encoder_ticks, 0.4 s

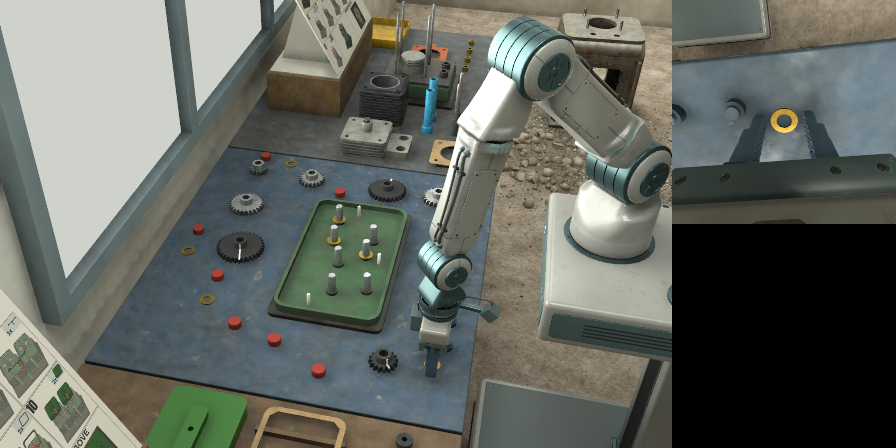R joints -45 41 -2 127 5 12 38, 343 266 2, 0 0 -100, 0 100 0, 41. Torso joints 518. Base. Camera 282 1265 1039, 19 -78 -60, -97 -24 1
1541,2513,2030,3495,2109,2181,2481,41,518,0,0,2048

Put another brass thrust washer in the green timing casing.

1541,2513,2030,3495,2109,2181,2482,23,518,0,0,2048
